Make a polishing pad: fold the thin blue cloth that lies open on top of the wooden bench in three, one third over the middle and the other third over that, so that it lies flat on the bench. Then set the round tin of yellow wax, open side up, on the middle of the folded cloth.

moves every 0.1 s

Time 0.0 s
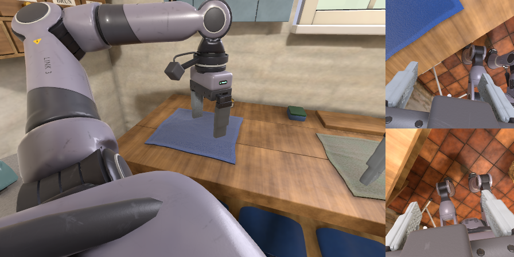C531 R567549281500600500545500411094e575505210 L508554341501600501546500411094e436506338

hold
R500498500 L500498500
R500492500e500492500 L500492500e500492500
R500484500e500484500 L500485500e500484500
R500478500e500479500 L500478500e500479500
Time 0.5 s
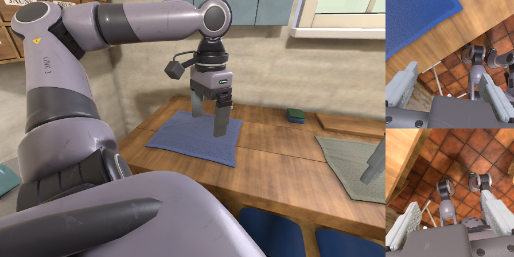C531 R567549281500600500545500410094e575506210 L508553341501600501546500411094e436507338

R500474500e499477500 L500474500e500477499
R500474500e499477500 L500474500e500476499
R500478500e500478500 L500478500e500478500
R500480500e500479500 L500479500e500479500
R500480500e500480500 L500480500e500480500
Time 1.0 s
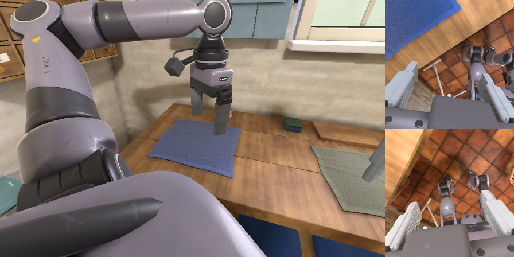C531 R567548281500600500545500410094e575505210 L508552341501600500546500411094e436506337

R500480500e500480500 L500480500e500480500
R500480500e500480500 L500480500e500480500
R500481500e500480500 L500481500e500480500
R500482500e501480500 L500482500e500480500
R500486500e502481500 L500485500e500482502
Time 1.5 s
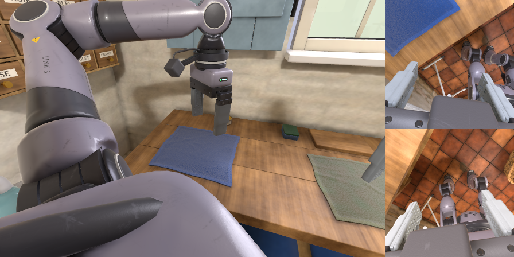C531 R567548281500600500545500411094e575505210 L508553341501600501546500411094e436507337

R500492500e502488500 L500492500e500489502
hold
hold
hold
hold
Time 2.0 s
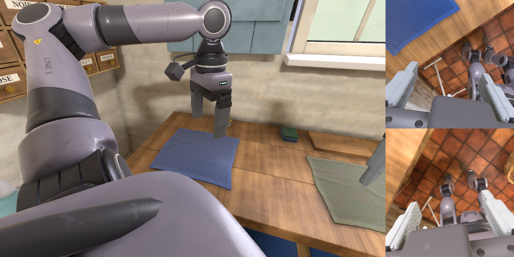C531 R567550281500600500545500410094e575505210 L508554341501600501546500411094e436506338

hold
hold
L499500503500499500500
L497501506501497500500
L495501510501496499500e494501497
L493502514502495499500e492501496
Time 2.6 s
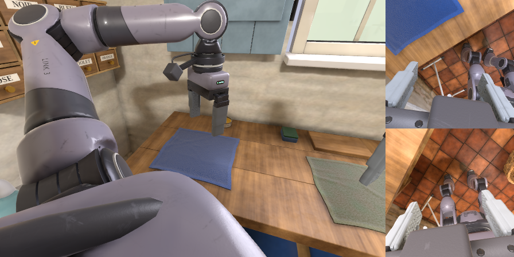C531 R567550281500600500545500410094e575505210 L506554345502600502549501413094e435507338

L490503517502493499500e490503495
L487504520502491499500e489505495
L485505523502490499500e487505495
L482507525503490499500
L480509525503489499500
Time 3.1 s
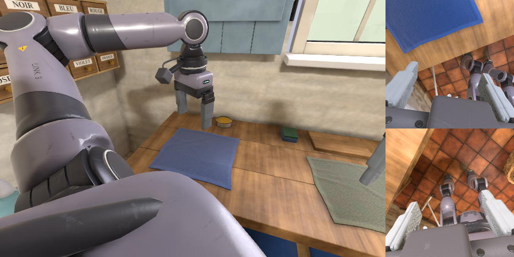C531 R567549281500600500545500410094e575505210 L498558356503600506564503423094e428509335

L477511526502488499500e484511494
L474513526502487499500e483514494
L472516526501487499500e482515493
L471519524501487499500e484515493
L470521522501488500500e485516494
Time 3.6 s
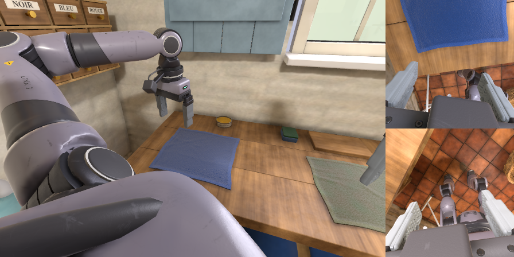C531 R567549281500600500545500410094e575505210 L484566370504600509580502441094e420516331

L470524519500489500500e486517494
L471527516499489500500e487519495
L472529514499489501500e488522496
L474529511498491501500e490520496
L477530508498492501500e492520497
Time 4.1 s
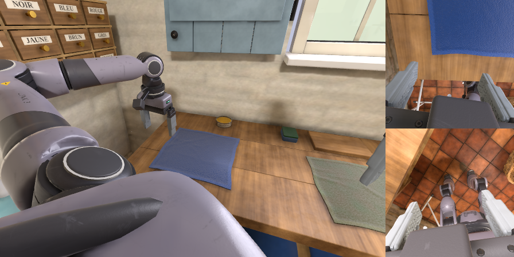C531 R567549281500600500545500410094e575505210 L469581378503600507590500457094e413527329

L479530506498493501500e493519497
L483530503498494501500e495517498
L485528502497495501500e495518498
L487525500498496501500e497516499
L490523499498497501500e497512498
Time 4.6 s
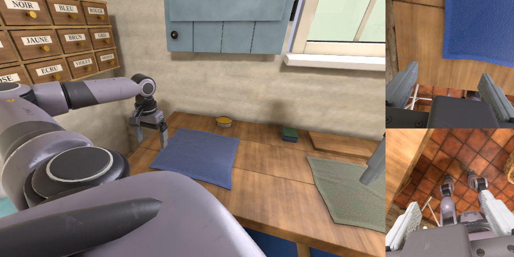C531 R567549281500600500545500410094e575505210 L461597379501600502594500466094e410536327

L492519499498497501500e498512499
L494515499e499511500
L497512499499499501500e499506499
L498508499e500503500
Le500502500
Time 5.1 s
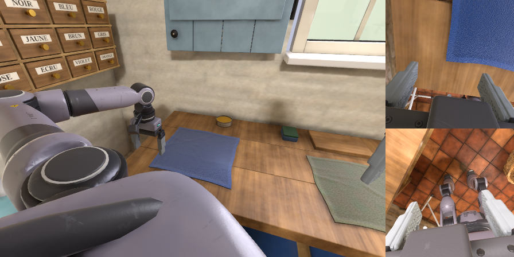C531 R567549281500600500545500410094e575504210 L458602379500600500595500468094e409540327

hold
hold
hold
hold
L501508500500499500460
L502516500500498500460
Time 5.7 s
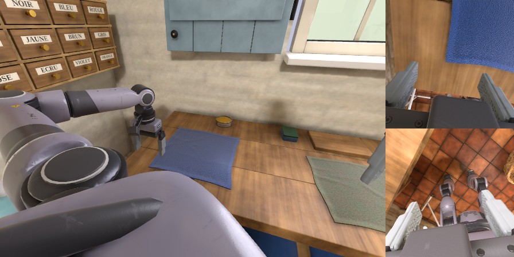C531 R567549281500600500545500410094e575504210 L459605379500600500595500469094e409540327

L503522500500497500460
L503523500500497499500
L501521500500498499500
L500518500500499500465
L500514500
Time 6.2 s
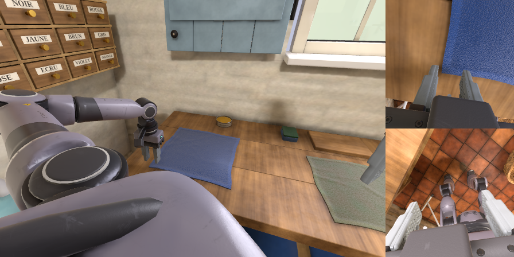C531 R567549281500600500545500410094e575504210 L460616379500600500596500473035e411540330

L500510500e501504502
L500506500
hold
L500500500
hold
hold
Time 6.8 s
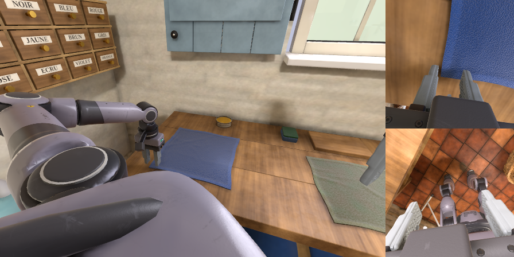C531 R567549281500600500545500410094e575505210 L460618379500600500596500473035e412542330

L500501500
L500502500
L500503500
L500503500
L500503500
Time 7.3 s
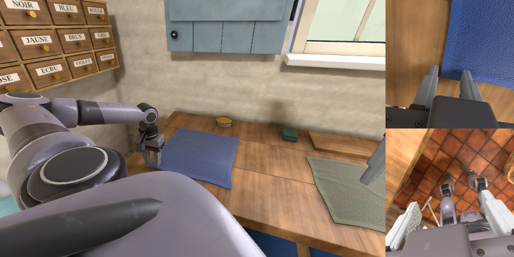C531 R567549281500600500545500410094e575505210 L460619379500600500596500473035e412542330

L500503500
L500503500
L499503500
L499503500
L500503500
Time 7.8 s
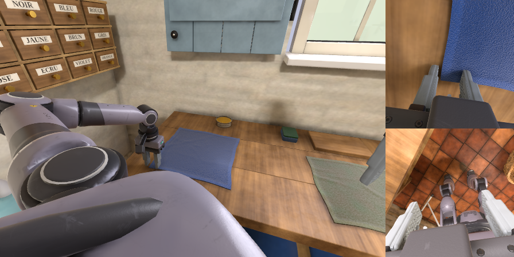C531 R567549281500600500545500410094e575505210 L460621379500600500596500473035e412542331

hold
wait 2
L500501500
L500502500
L500503500
L500503500
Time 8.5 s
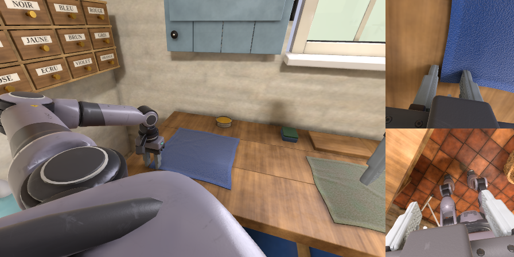C531 R567549281500600500545500410094e575505210 L460622379500600500596500473035e412542331

L500503500
hold
hold
hold
L500503500500500501465
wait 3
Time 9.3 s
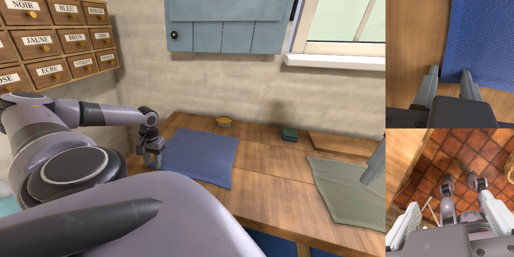C531 R567549281500600500545500410094e575505210 L460622379500600500596500473035e412542331

hold
hold
hold
hold
L501493499500500502500
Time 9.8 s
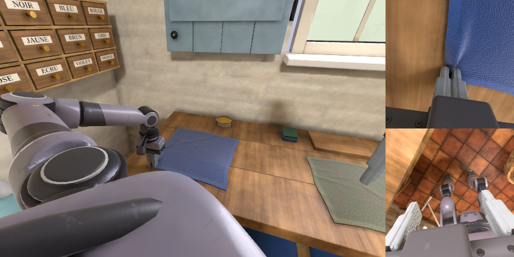C531 R567549281500600500545500410094e575505210 L460622379500600500596500473005e413542332

L504482498501501504500
L513473496503501508500
L521470492504501511500
L528474490504502512500
L532479489503502512500
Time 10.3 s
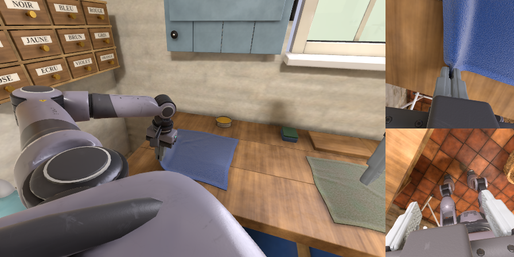C531 R567549281500600500545500410094e575505210 L470608375483598506594518471005e417540336

L536486487503502512500
L538493486504502512500
L538501486504502512500
L535508487504502513500
L529516489504502513500
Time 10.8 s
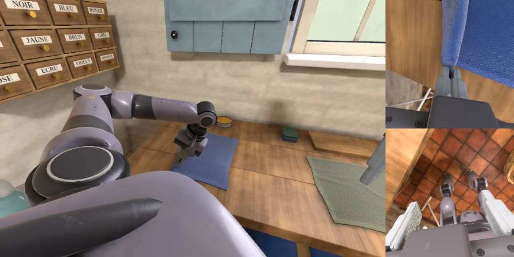C531 R567549281500600500545500410094e575505210 L489608368461591514586541470005e438544350

L523522491504502512500
L514523495502501507500
L507520497501500503500
L502512499
hold
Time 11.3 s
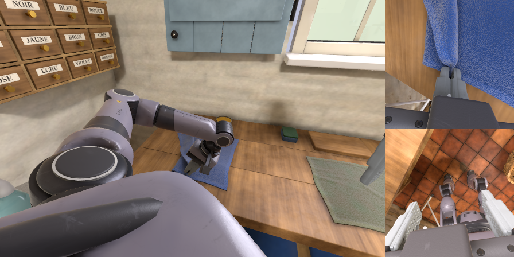C531 R567549281500600500545500410094e575505210 L494617366453587517582550471005e452549354

hold
hold
L500500500500500500515
hold
hold
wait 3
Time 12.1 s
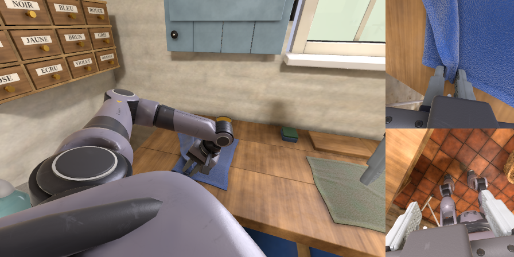C531 R567549281500600500545500410094e575505210 L494617366453587517582550471020e452549354

L505497498
L513491496
L517481501501499499500e512495503
L516470511502498498500
L509467524504495495500
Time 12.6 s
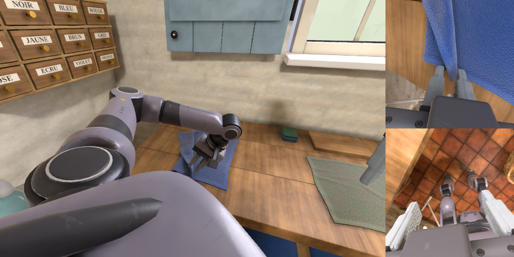C531 R567549281500600500545500410094e575505210 L500609367454587517583549473020e455547355

L498473537506493493500
L489482545508491491500
L486488547509489490500
L486493547509489489500
L486497546508489489500
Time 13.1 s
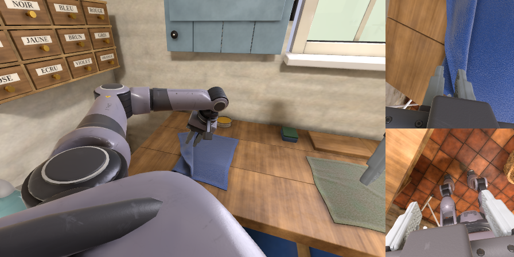C531 R567549281500600500545500410094e575505210 L496600390466591522593536494020e448545354

L486501544508489489500
L485503545508488488500
L486505545507489488500
L485507547507489488500
L486509547506490489500
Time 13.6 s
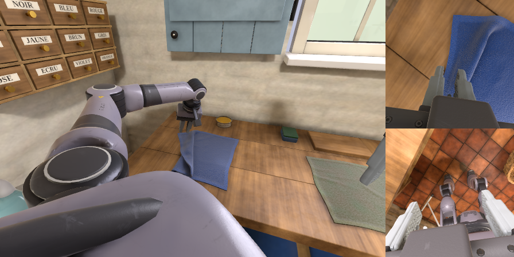C531 R567549281500600500545500410094e575505210 L488601414480594528597515518020e444544353

L487510545505491490500
L490510540504493492500
L493509532503495494500
L496507521502497497500
L499504510
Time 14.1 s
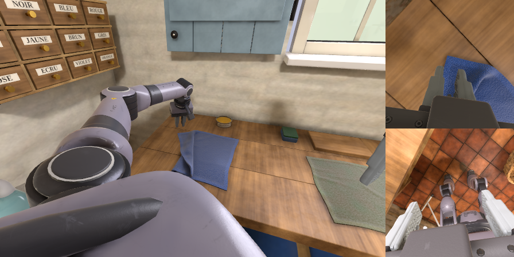C531 R567549281500600500545500410094e575505210 L483606433489594532595501531020e452547355

hold
hold
hold
hold
L500510502500502500515
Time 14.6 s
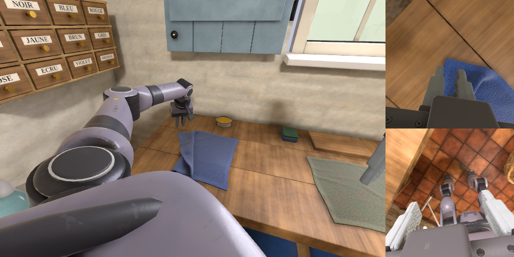C531 R567549281500600500545500410094e575505210 L483606434489594532595501531020e453547355

L499520504500504499500e505502502
L499526505500505499500
L500526504500505500500
L500525501500504500500
L500520501500502500500
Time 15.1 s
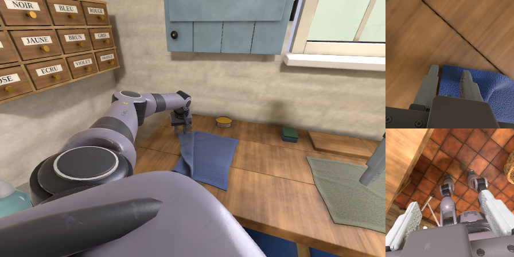C531 R567550281500600500545500410094e575505210 L482620436492594533597500523035e456550355

L500514500
L501509500
L500509500
hold
hold
L500508500499500501465
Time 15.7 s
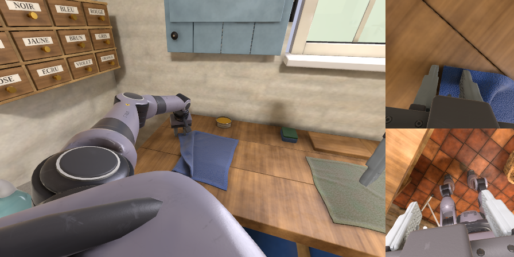C531 R567550281500600500545500410094e575505211 L483621437493594534597499523035e457551356

L500507500
hold
hold
hold
hold
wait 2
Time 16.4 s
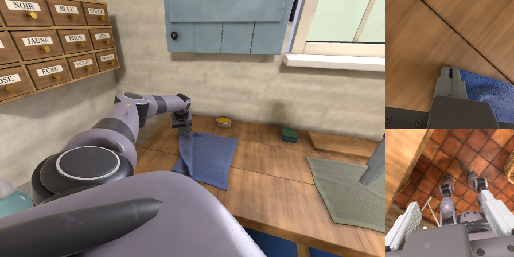C531 R567550281500600500545500410094e575505211 L483621437494594534597498523003e457551356

hold
hold
L499497500500502504500
L502487501502505505500
L508478502504508507500
L514473502506511509500
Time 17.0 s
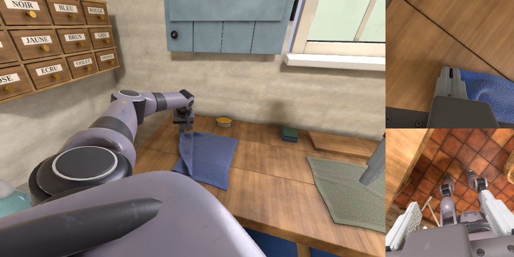C531 R567549281500600500545500410094e575505210 L486615437489592538599506514003e456549355

L521475502507513511500
L525479502507513511500
L529482501507512511500
L531485500507512512500
L533489499506512512500
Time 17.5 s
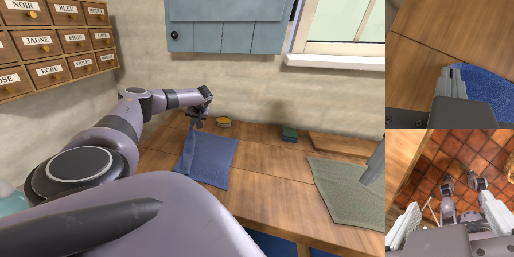C531 R567550281500600500545500410094e575505210 L500605437481583553596526494003e461548356

L534494498506511512500e525498502
L533499497506511513500
L531502498506511513500
L528508498505511514500
L525512497505510514500
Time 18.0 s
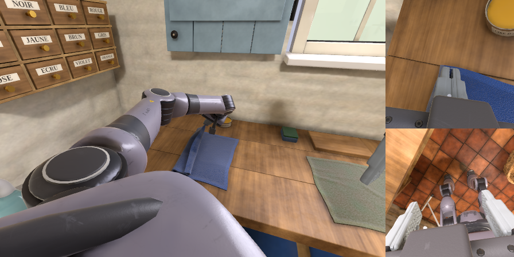C531 R567549281500600500545500410094e575505210 L516605436474571566584550480003e475549356

L521516497505510514500
L517519498505509514500
L511521500503506510500
L506520500501503504500
L502512500500501501500
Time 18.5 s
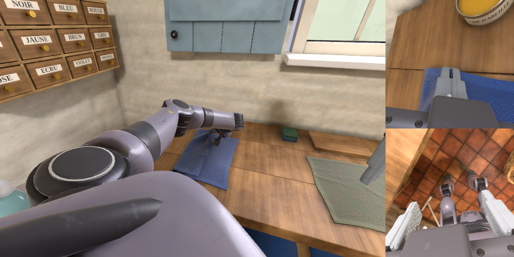C531 R567549281500600500545500410094e575505210 L523615435470562572572564474003e487555353

hold
L500500500
hold
hold
hold
L500500500500500500517
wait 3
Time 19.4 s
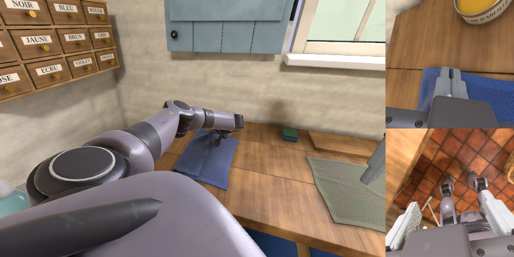C531 R567549281500600500545500410094e575505210 L523615436471563572573564474018e487556353

hold
hold
L504497498
L512492495
L518484488
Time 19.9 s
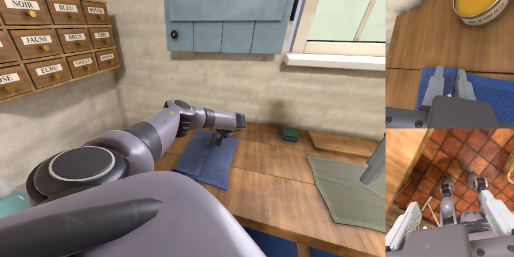C531 R567549281500600500545500410094e575505210 L525614435470562572572564474020e488556353

L519475480498499498500
L515472471494498496500
L508474462490498494500e480479507
L502481456488497493500e474481506
L498487453486496492500
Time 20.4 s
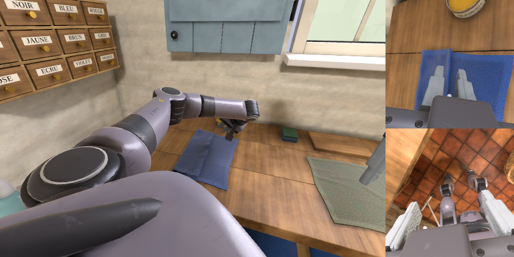C531 R567550281500600500545500410094e575505210 L532602418474573563578554469020e481547355

L496493453485496491500
L495497454484496491500
L494500455484496492500
L495503456484495492500
L495505456484495492500
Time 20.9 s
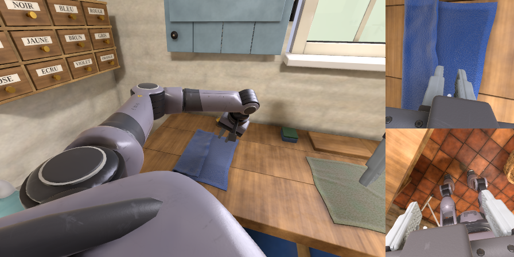C531 R567550281500600500545500410094e575505210 L530600393484590539587532463020e469545357

L495506456484495492500
L495507454484495493500
L495509452484495493500
L496511452485495493500
L497511454486496494500
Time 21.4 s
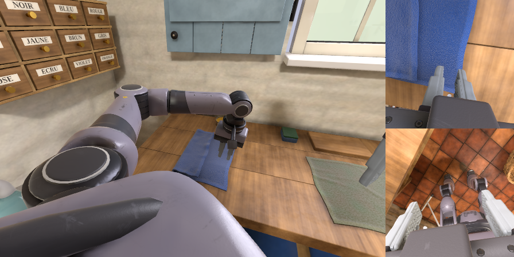C531 R567550281500600500545500410094e575505210 L527603369495599513593509464020e459546356

L498511459489497496500
L499509467492498497500
L500506477495499498500
L499503490
L500501498
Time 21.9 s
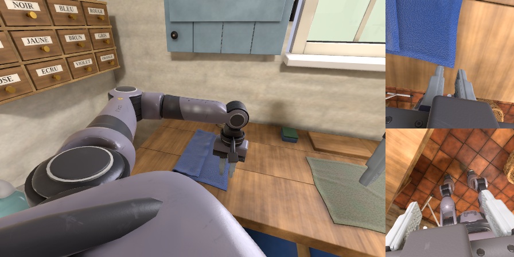C531 R567550281500600500545500410094e575505210 L527607354500600500594500467020e455547355

hold
hold
L499509500500499500515
L499519500e501499501
L499525499
L499525499
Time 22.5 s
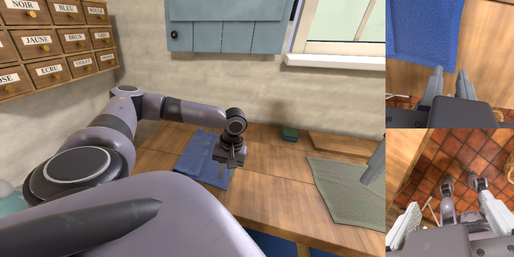C531 R567549281500600500545500410094e575505210 L527613354500600500595500468035e456547355

L499524499
L500519500
L500513500
L500509500
hold
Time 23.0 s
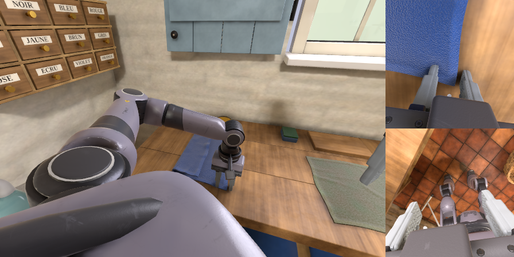C531 R567549281500600500545500410094e575505210 L527622354500600500595500468035e458549356

hold
hold
L499504500499499500465
hold
hold
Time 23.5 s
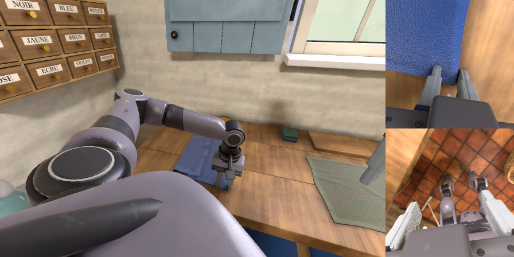C531 R567549281500600500545500410094e575505210 L526622354499600500595501469012e458549356

L500504500
hold
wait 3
L498494501499500497500
L494483502498500494500
L486474504497500489500
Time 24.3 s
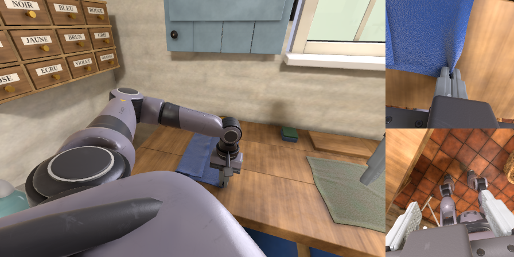C531 R567549281500600500545500410094e575505210 L525619354503600499595496469004e453548355

L478469506495499485500
L471472508494499484500
L467478510495499484500
L464485511495499485500
L462491511495499485500
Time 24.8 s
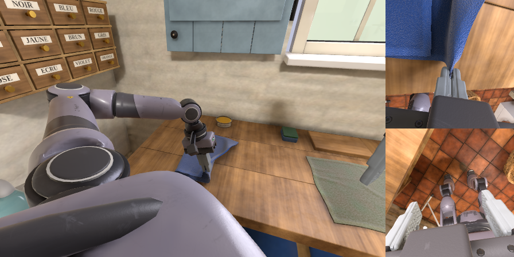C531 R567549281500600500545500410094e575505210 L510606359531595491590467472004e425541343

L462499510494499484500e460497466
L464506510494499484500e468504469
L469514509495499484500e476510475
L475520507495500484500
L485521504497500489500
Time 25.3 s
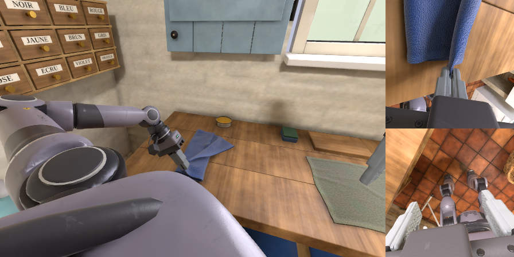C531 R567549281500600500545500411094e575505210 L492610364558580483577440478004e410544328

L492520502498500495500
L497512501
hold
hold
hold
L500500499500500499516
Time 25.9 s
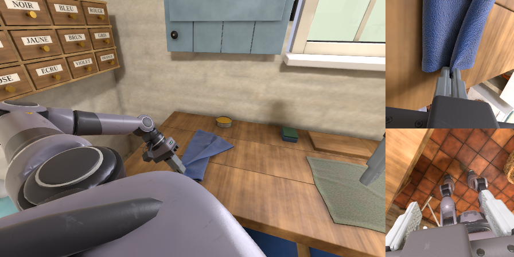C531 R567549281500600500545500410094e575505210 L490616365561577482574436479004e410545328

hold
L500500500500500500500
hold
hold
hold
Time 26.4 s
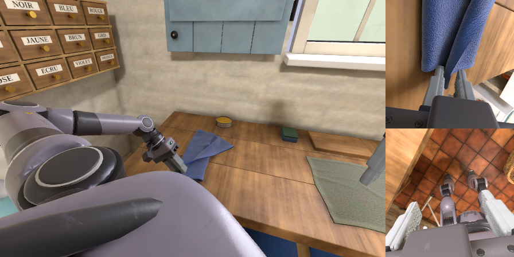C531 R567549281500600500545500410094e575505210 L490616364561577482574436479020e410545328

L499499501
L491493503
L485485508
L491475515503502501500
L505467523506504503500
